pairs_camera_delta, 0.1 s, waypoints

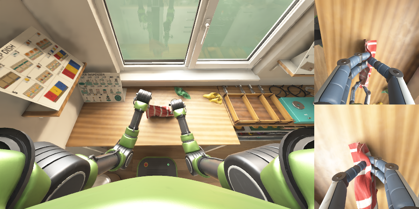R 139 62 926, 0 52 85, -8 85 -52, 0, tips 0 -9 146, 12 8 149, -12 7 147. L -79 13 840, 0 53 85, -7 -85 53, 0, tips 0 11 145, 12 -1 145, -12 0 146. Base. Head 0 58. Camera 1708, 0 -53 -85

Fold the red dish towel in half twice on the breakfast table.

R: position x=-2 y=+51 z=+5 rotation rx=+0.0 ry=+0.1 rz=+0.0 thumb thumb_x=+0 thumb_y=+30 thumb_z=-20 index index_x=+0 index_y=-28 index_z=-15 middle middle_x=+0 middle_y=-26 middle_z=-14 | L: position x=-2 y=+69 z=+13 rotation rx=-0.2 ry=+0.0 rz=-0.1 thumb thumb_x=+0 thumb_y=-27 thumb_z=-16 index index_x=+0 index_y=+20 index_z=-12 middle middle_x=+0 middle_y=+23 middle_z=-13 | base forward=+0 left=+0 turn_left=+0.0 | head pan=+0.2 tilt=+0.0
